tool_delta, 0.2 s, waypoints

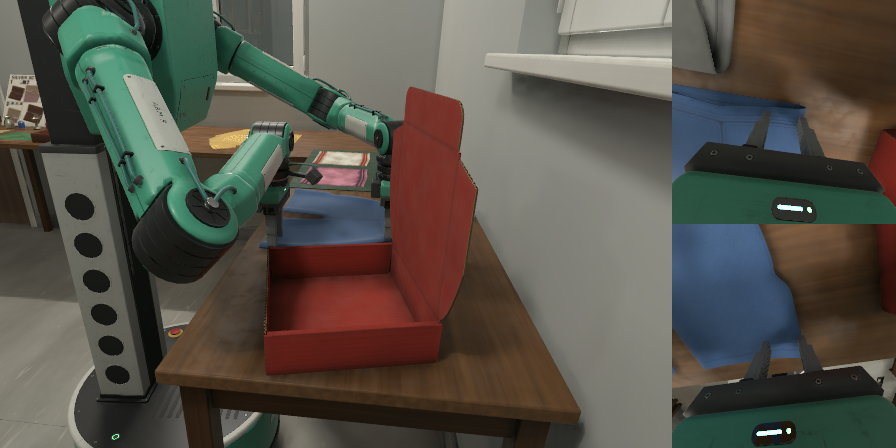R -125 380 837, 0 100 0, -11 0 -99, 40. L 128 380 888, 0 100 0, -11 0 -99, 40. Base. Camera 404, 1 39 92, 100 -2 0

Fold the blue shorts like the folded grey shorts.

R501500505 L501500504500500500500
